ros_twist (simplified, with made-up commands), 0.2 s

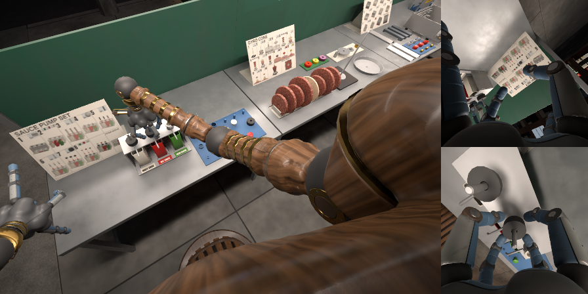R 760 11 989, 0 -1 -100, 32 -95 1, 62, tips 0 -41 179, 40 0 178, 0 40 179, -40 0 179. L 570 440 1082, 75 2 -66, -3 100 0, 57, tips 0 39 179, 146 0 158, 0 -38 179, -145 0 158. Base. Camera 96 -29 1772, 45 -25 -86, -48 -88 0

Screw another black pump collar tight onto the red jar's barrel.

right_twist: {linear: {x: -0.004, y: -0.001, z: 0.000}, angular: {x: 0.01, y: 0.02, z: 1.96}}
right_gripper: {position: 0.062}
right_thumb: {thumb_x: 0.000, thumb_y: 0.000, thumb_z: 0.000}
right_index: {index_x: 0.000, index_y: 0.000, index_z: 0.000}
right_middle: {middle_x: 0.000, middle_y: 0.000, middle_z: 0.000}
right_ring: {ring_x: 0.000, ring_y: 0.000, ring_z: 0.000}
left_twist: {linear: {x: 0.000, y: 0.000, z: 0.000}, angular: {x: 0.00, y: 0.00, z: 0.00}}
left_gripper: {position: 0.058}
left_thumb: {thumb_x: 0.000, thumb_y: 0.000, thumb_z: 0.000}
left_index: {index_x: 0.000, index_y: 0.000, index_z: 0.000}
left_middle: {middle_x: 0.000, middle_y: 0.000, middle_z: 0.000}
left_ring: {ring_x: 0.000, ring_y: 0.000, ring_z: 0.000}
cmd_vel: {linear: {x: 0.000, y: 0.000}, angular: {z: 0.00}}
